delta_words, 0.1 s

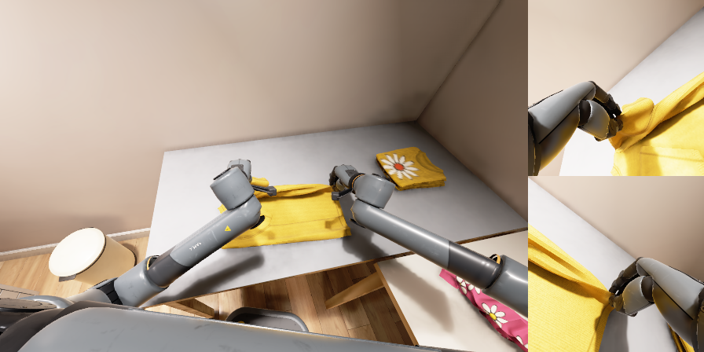R 255 582 423, 0 98 18, -5 -18 98, 0, tips 17 41 122, 24 57 124, 6 58 124, -13 53 121. L -59 514 386, -1 98 18, 6 18 -98, 0, tips 17 -41 121, 24 -57 124, 6 -57 123, -13 -54 121. Base. Camera 1407, 0 78 63, 100 0 0

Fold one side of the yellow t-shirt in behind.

R down 3 near 3 tipaway 3 close 1t500508497i499494498m500498499r500501500 L right 1 down 11 near 20 tipaway 2t501494498i500506498m500501500r500500500 B500500500
